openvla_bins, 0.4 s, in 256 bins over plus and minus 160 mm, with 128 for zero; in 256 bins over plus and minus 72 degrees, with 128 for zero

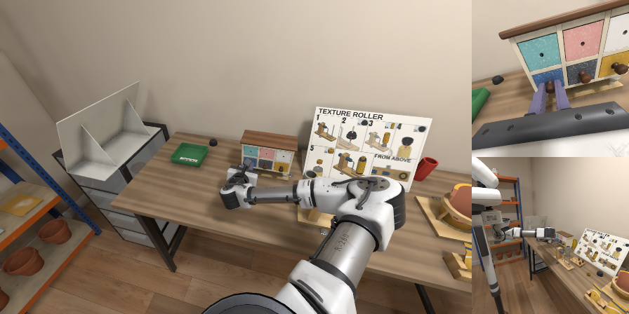R 54 34 776, 30 -40 86, 95 20 -24, 18. Base. Camera 610, 0 -76 -65

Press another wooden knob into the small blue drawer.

128 125 130 128 128 128 0 128 128 128
